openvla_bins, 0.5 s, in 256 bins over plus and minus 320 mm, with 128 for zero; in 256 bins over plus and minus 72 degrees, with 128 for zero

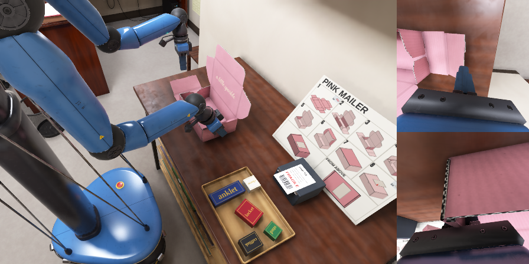R 96 -3 979, 48 41 77, -43 -66 62, 15. L -73 -314 1153, 5 78 62, -27 -59 76, 0. Base. Camera 764, 3 -65 -76

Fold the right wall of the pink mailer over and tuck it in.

128 128 128 128 128 128 27 126 127 133 126 118 118 0 128 128 128
